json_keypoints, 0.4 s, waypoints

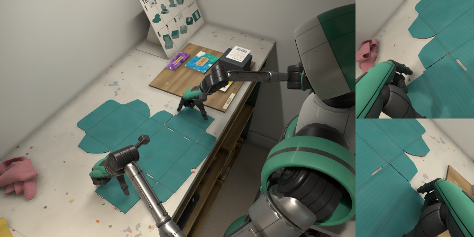R 489 -198 15, -9 0 -100, 100 0 -9, 73, tips 15 -12 123, 15 108 123, 6 43 74, -10 40 66, -22 39 59. L 567 228 24, -10 3 -99, -98 14 10, 72, tips 15 12 123, 15 -106 124, 6 -44 74, -10 -41 66, -21 -39 60. Base. Camera 123 680 906, 31 -64 -70, -89 -46 2
{"right": {"points": [500.0, -198.6, 134.9, 443.2, -198.4, 19.4, 535.5, -198.1, 11.3], "thumb": [15.1, -12.2, 123.0], "index": [15.1, 107.5, 122.9], "middle": [6.2, 43.3, 74.4], "ring": [-10.0, 40.0, 66.0], "little": [-21.7, 39.3, 59.5]}, "left": {"points": [578.8, 224.4, 143.9, 521.9, 234.1, 29.1, 612.2, 221.1, 19.9], "thumb": [14.9, 12.1, 122.9], "index": [14.9, -105.6, 123.6], "middle": [6.2, -43.6, 74.4], "ring": [-9.7, -40.6, 66.4], "little": [-21.4, -39.2, 59.9]}, "base": [0.0, 0.0, 0.000]}

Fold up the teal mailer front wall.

{"right": {"points": [499.9, -198.7, 134.7, 442.3, -198.5, 19.4, 535.9, -198.2, 11.0], "thumb": [15.1, -12.2, 123.2], "index": [16.0, 112.5, 120.9], "middle": [6.2, 43.3, 74.5], "ring": [-10.0, 40.1, 66.6], "little": [-21.5, 39.3, 59.5]}, "left": {"points": [561.5, 226.5, 135.3, 504.5, 235.2, 20.4, 595.5, 223.7, 11.4], "thumb": [14.8, 12.7, 123.0], "index": [14.9, -105.8, 123.5], "middle": [6.2, -43.3, 74.8], "ring": [-9.8, -40.8, 66.4], "little": [-21.2, -39.3, 60.0]}, "base": [-0.2, 0.0, 0.000]}
